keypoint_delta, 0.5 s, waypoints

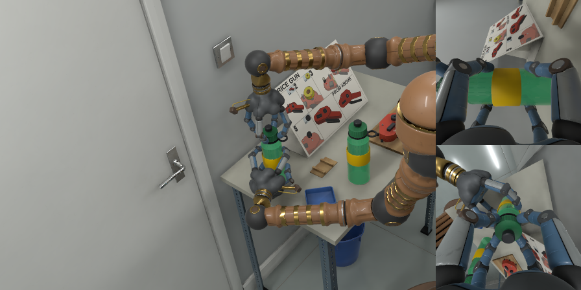R -39 1122 1370, 0 100 0, 42 0 91, 56, tips 0 -38 179, 38 0 178, -1 38 179, -38 0 179. L -39 1246 1371, 27 0 96, 68 71 -19, 96, tips 0 60 178, 55 1 178, -2 -56 178, -60 -2 178. Base. Camera 1363, -13 64 76, 98 19 0

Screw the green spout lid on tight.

R500501500494499488506500513t500494500i506500500m501508500r493500500 L500500500490489503510510497t500487497i485489496m511515496r515512497 B500500500
